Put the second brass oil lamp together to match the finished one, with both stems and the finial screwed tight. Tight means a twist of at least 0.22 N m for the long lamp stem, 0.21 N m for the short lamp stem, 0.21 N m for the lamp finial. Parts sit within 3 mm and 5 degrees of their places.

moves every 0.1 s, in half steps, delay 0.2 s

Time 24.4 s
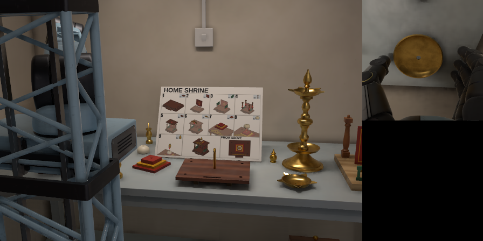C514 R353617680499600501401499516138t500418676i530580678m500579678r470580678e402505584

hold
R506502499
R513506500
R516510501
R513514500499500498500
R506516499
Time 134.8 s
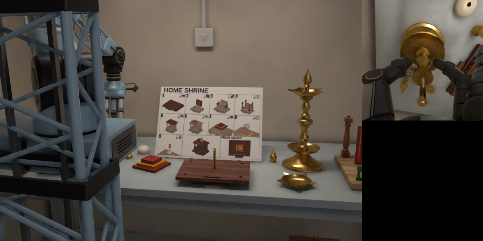C514 R429597654500600500506500400044t500465676i530616664m500533678r470613666e391465564

R500500500500480500500r500506495
R499498498500456500500
R502498499500432500500i500501499
R502498499500414500500i500502498r500501499
R502500499500406500500
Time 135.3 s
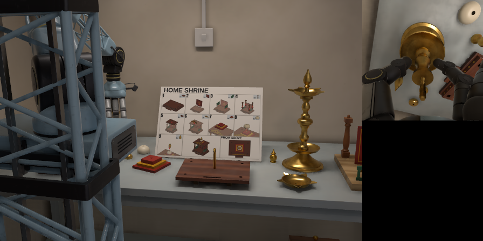C514 R429597654500600500534500406044t500465676i530623659m500533678r470624658e395463564

R500500500500402500500
R500498500500400500500i500503497
R501498502500400500500
R501498502500402500500
R502500499500402500500
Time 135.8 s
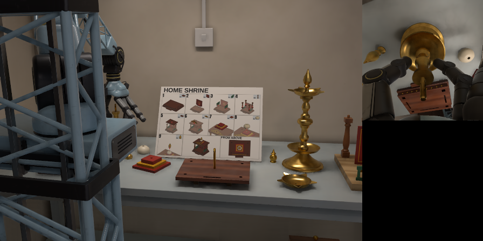C514 R428597654500600500594500467044t500465676i530623659m500533678r470624657e406458565

R502500499501402502500
R502500499499402503500
R502498499500400500500
R499500498500398500500
R499500498500396500500e541494501
